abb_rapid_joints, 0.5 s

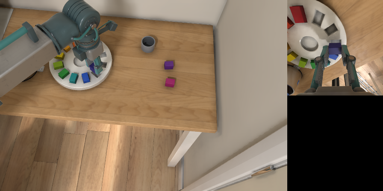R joints 39 90 143 149 0 -90 -2, 631 -477 64, -1 -1 -100, -61 -79 1, 29. Torso joints 605. Base. Camera 185 -641 801, 43 -1 -90, 7 -100 4
MoveAbsJ [39.3,89.8,143.2,148.7,-0.5,-89.8,-1.9], vmax, fine, tool0;
g_MoveTo 29.0;
Set_torso [605.0];
Set_base [0.0,0.0,0.0];

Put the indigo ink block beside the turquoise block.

MoveAbsJ [39.4,89.0,142.8,148.3,-0.5,-89.0,-2.5], vmax, fine, tool0;
g_MoveTo 20.1;
Set_base [-0.1,0.0,0.0];
